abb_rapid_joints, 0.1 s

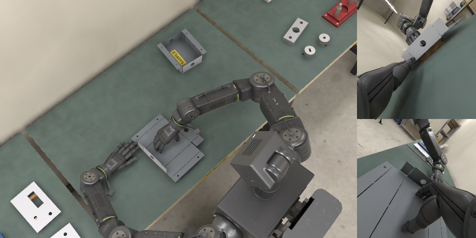R joints 64 39 -77 106 78 -55 -14, 468 -31 884, 2 1 -100, 25 97 1, 71, tips 13 -2 105, 18 81 105, 4 82 105, -10 81 102, -24 82 89. L joints 56 34 -68 56 136 -65 -96, 562 120 832, 2 -48 -88, -1 88 -48, 25, tips 46 -87 62, 23 -121 81, 4 -129 85, -15 -122 82, -34 -103 71. Torso joints 705. Base. Camera -41 461 2469, 31 -34 -89, -75 -66 -1
T_ROB_R: MoveAbsJ [64.5,38.9,-77.1,106.1,77.6,-54.9,-13.6], vmax, fine, tool0;
T_ROB_R: g_MoveTo 71.5;
T_ROB_R: Set_thumb [13.3,-2.3,104.6];
T_ROB_R: Set_index [17.8,81.2,105.1];
T_ROB_R: Set_middle [3.8,82.4,104.9];
T_ROB_R: Set_ring [-10.4,81.5,102.2];
T_ROB_R: Set_little [-23.7,81.7,89.0];
T_ROB_L: MoveAbsJ [56.1,33.9,-68.5,56.1,135.5,-65.3,-95.7], vmax, fine, tool0;
T_ROB_L: g_MoveTo 24.9;
T_ROB_L: Set_thumb [46.2,-87.2,62.3];
T_ROB_L: Set_index [22.6,-120.7,81.4];
T_ROB_L: Set_middle [4.1,-128.5,85.5];
T_ROB_L: Set_ring [-14.7,-122.3,81.6];
T_ROB_L: Set_little [-33.9,-103.4,71.3];
Set_torso [704.8];
Set_base [0.0,0.0,0.0];

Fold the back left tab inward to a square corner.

T_ROB_R: MoveAbsJ [63.2,38.7,-77.9,104.7,77.5,-54.1,-14.7], vmax, fine, tool0;
T_ROB_R: g_MoveTo 73.6;
T_ROB_R: Set_thumb [15.4,-0.4,105.1];
T_ROB_R: Set_index [17.6,80.5,105.1];
T_ROB_R: Set_middle [2.8,87.4,105.9];
T_ROB_R: Set_ring [-10.5,81.3,102.3];
T_ROB_R: Set_little [-23.6,81.6,89.1];
T_ROB_L: MoveAbsJ [57.6,29.8,-69.2,52.1,134.3,-67.7,-96.3], vmax, fine, tool0;
T_ROB_L: Set_thumb [46.8,-87.1,62.3];
T_ROB_L: Set_index [22.6,-120.5,80.6];
T_ROB_L: Set_middle [3.7,-128.9,84.7];
Set_torso [703.5];
Set_base [0.0,0.1,0.0];
